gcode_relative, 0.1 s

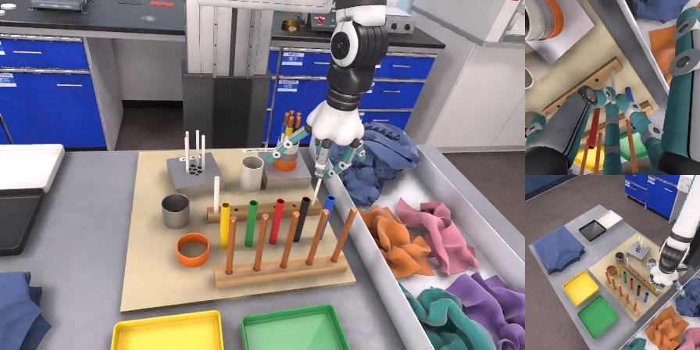R 505 120 137, 0 0 -100, 100 -1 0, 2, tips 0 -8 147, 100 -32 139, 6 8 147, -6 7 147, -102 -33 138. Camera 995 -156 548, -74 23 -63, 21 97 11

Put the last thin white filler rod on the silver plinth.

G91 G1 X-0.3 Y-1.3 Z10.9 A0.0 B0.0 C0.0 S0.0
M100 (index) -1.5 0.2 0.4
M100 (little) 2.6 0.7 1.4
